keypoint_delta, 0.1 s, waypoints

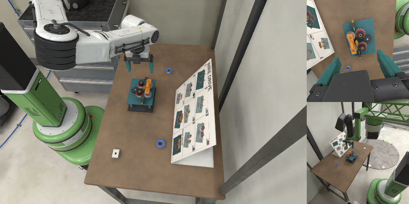R -99 686 647, 0 100 0, -99 0 12, 94. Base. Camera 935, -5 83 56, 100 6 0

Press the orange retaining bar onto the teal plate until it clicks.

done
